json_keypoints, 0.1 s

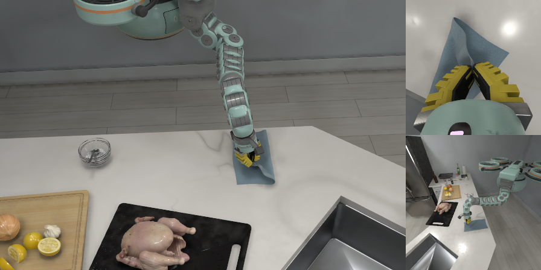R 659 -196 71, 14 14 -98, -13 -98 -16, 0. Camera 1414 -1152 1279, -53 52 -67, 72 69 -3
{"arm": {"points": [642.3, -212.7, 188.9, 660.8, -186.4, 72.8, 658.1, -206.2, 69.7]}}

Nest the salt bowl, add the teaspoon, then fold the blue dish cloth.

{"arm": {"points": [638.2, -227.0, 184.8, 659.9, -196.7, 70.3, 658.2, -216.3, 66.5]}}
